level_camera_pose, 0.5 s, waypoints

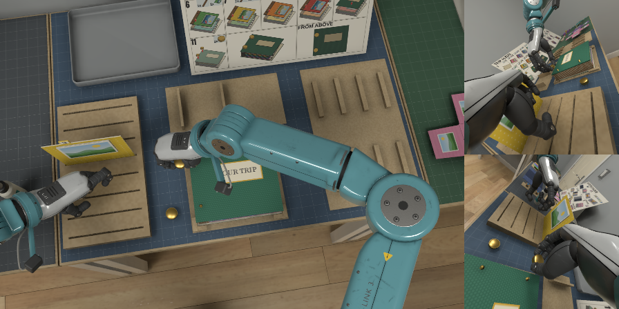R -105 892 260, 0 100 0, -98 0 18, 15, tips 15 32 124, 24 61 125, 6 62 125. L -265 897 196, 30 94 16, -67 33 -67, 27, tips 16 -18 107, 16 -77 107, 6 -43 74. Base. Camera 979, 0 95 30, 100 0 0
R474723315500600500402500518015t500500500i500500500m500500500 L434724299530594516433533433027t500500500i500500500m500500500 B500500500

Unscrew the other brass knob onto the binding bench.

R469724313500600500416500554001t502520493i498492497m499490496 Lt500501500i500499500
